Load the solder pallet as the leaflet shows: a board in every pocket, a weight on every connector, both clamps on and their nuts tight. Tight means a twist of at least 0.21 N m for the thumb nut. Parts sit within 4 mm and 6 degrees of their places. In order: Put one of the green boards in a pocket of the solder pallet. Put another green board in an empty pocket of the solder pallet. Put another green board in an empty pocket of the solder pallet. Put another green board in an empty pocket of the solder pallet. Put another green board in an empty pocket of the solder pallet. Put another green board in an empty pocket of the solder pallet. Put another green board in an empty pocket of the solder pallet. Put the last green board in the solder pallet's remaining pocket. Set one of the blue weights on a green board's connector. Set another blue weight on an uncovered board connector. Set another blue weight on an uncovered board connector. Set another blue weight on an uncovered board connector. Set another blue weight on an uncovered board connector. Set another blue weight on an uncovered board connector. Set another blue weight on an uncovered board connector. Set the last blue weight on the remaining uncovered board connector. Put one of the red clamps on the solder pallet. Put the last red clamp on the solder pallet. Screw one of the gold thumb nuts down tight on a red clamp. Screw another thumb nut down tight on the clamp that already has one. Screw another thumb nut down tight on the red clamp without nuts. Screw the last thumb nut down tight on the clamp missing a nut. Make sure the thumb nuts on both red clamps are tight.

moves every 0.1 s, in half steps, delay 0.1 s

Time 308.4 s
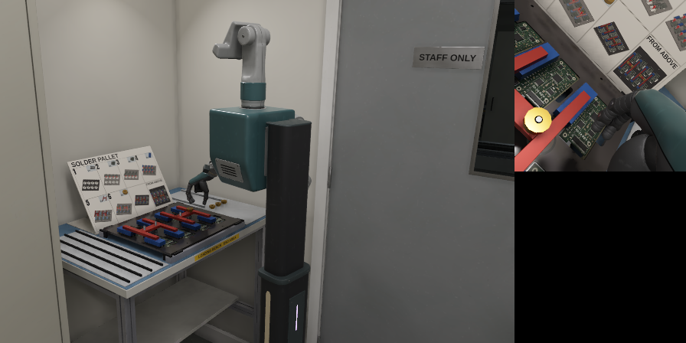C515 R441644682499600499407499536042t515518625i524576625m506576625r490541563l478539559e542616651

R532524597r500500502
R531526593500498500500r500500502
R529526582501498502500
R522524558
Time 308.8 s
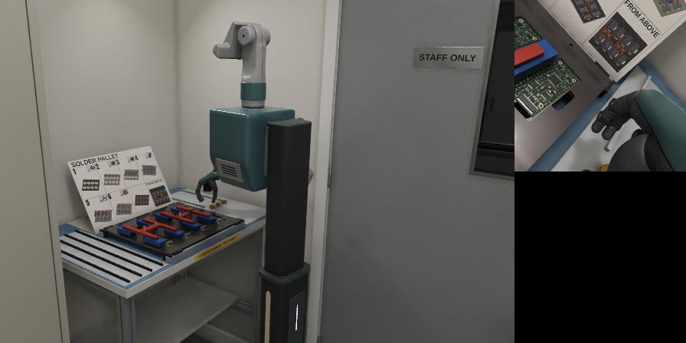C515 R448649704499600498406499534042t515518624i524575625m506576625r490540565l478539559e543610656

R513520532
R505510511502500499500
hold
hold
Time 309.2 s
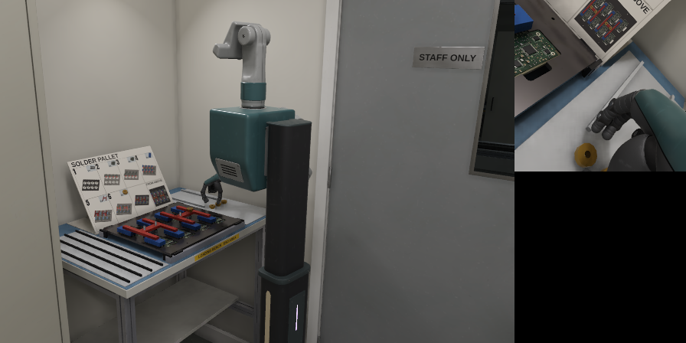C515 R451653713498600499406499533042t515518624i524575625m506576625r490540566l478539559e542609658

hold
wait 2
R498498497
hold
hold
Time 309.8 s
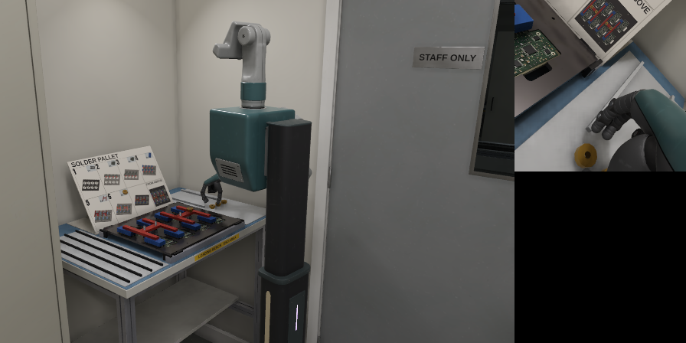C515 R451653713498600499406499533042t515518624i524575625m506576625r490540566l478539559e542609658

hold
R500514497t500505500i500495500m500495500
R502528496
R501526494t500505500i500495500m500495500
R500514497t500504500i500495500m500495500
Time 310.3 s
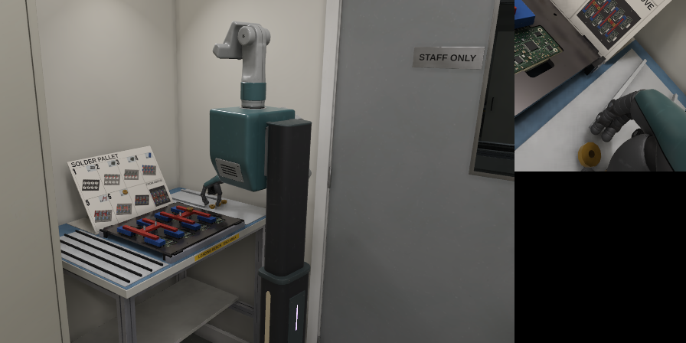C515 R451657713498600499406499533035t515522624i524571625m506572625r490540566l479539559e541610657

R500506497t500504500i500495500m500495500
Rt500504500i500495500m500495500
Rt500505500i500495500m500495500
Rt500505500i500495500m500495500
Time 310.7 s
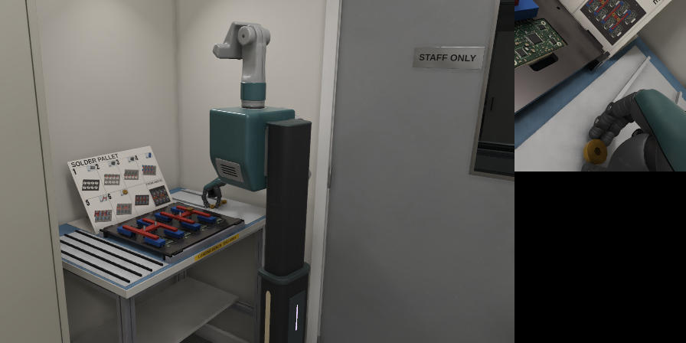C515 R451659713498600499406499533025t515526625i524566625m506566626r490540566l479539559e541611656

Rt500502499i500499499m500499499
Rt500507498i499498499m500497498r500500499
Rt501512496i499496498m500495497r500500497l500500497
Rt501514497i499494499m500494498l501500497
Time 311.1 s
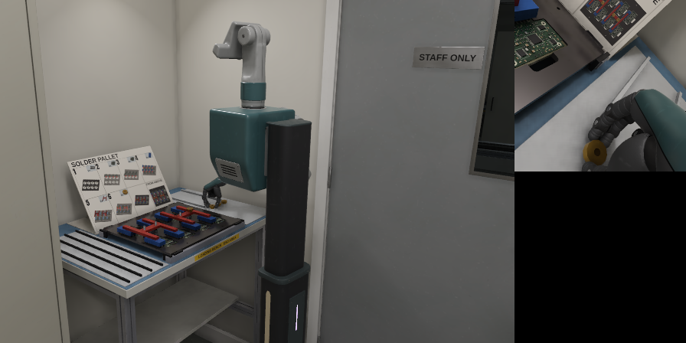C515 R451659713498600499406499533022t515527624i524564625m506564625r490540566l479539559e541611656

R500490497t501512497r500500497
R499480496i499493498m500494498r500500497l501501498
R495466486500496500500l500500498
R490456475500486500500r500500497l500500498
